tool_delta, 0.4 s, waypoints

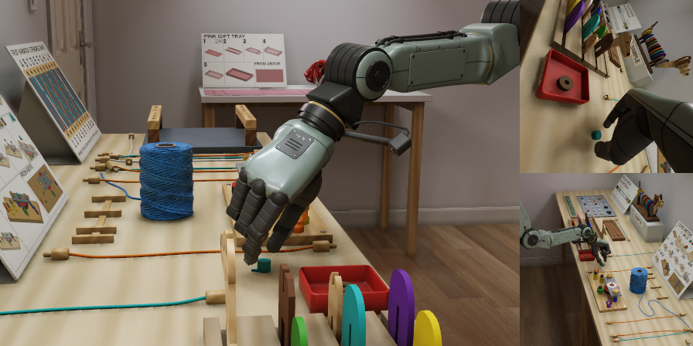R 8 284 859, -29 93 22, -57 1 -82, 18, tips 19 31 149, 20 82 150, 8 52 89, -13 49 79. Camera 318, 0 21 98, 100 -1 0

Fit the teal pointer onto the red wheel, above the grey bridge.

R499499502490531460500t500500500i500500500m500500500r500500500
